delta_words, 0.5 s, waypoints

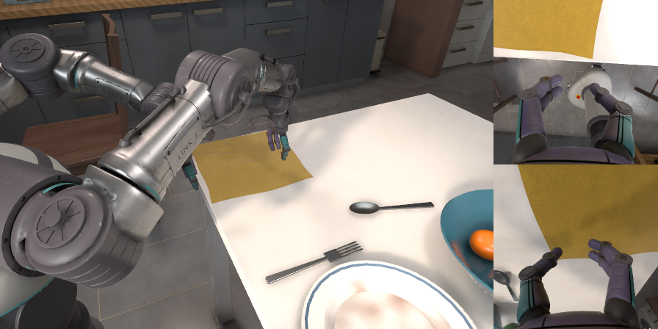R 66 412 625, 8 100 6, -36 -3 93, 29, tips 0 -21 96, 8 19 97, -8 19 97. L -116 411 528, 15 98 11, 35 5 -94, 30, tips 0 21 96, 8 -20 97, -8 -20 97. Camera 1220, -1 58 81, 100 2 0

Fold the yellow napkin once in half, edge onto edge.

R right 43 up 1 near 14 tipaway 1 tipright 1 open 1t500500500i500501500m500501500 L right 37 away 15 tipaway 0 open 1i500500500m500500500
